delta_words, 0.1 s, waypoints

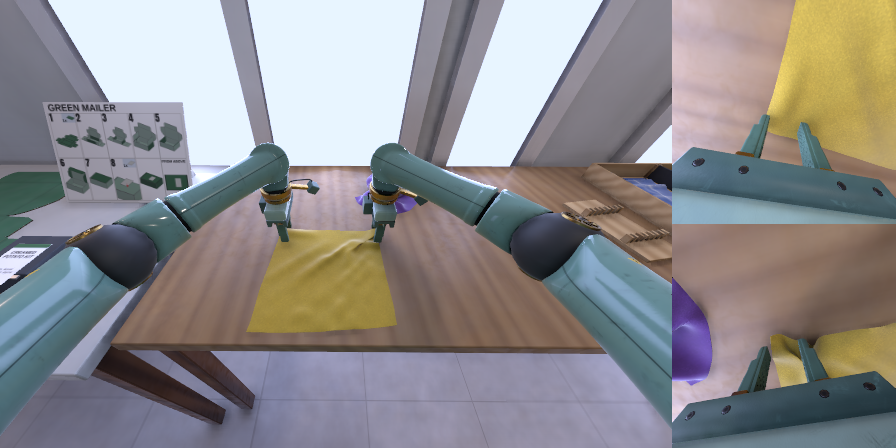R 111 427 444, 0 100 7, 1 7 -100, 40. L -136 429 449, 0 100 7, 0 7 -100, 40. Base. Head 0 42. Camera 448, 0 67 74, 100 0 0

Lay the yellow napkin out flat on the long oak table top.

R away 20 tipaway 3 L left 2 away 18 tipaway 3 B500500500 E501500
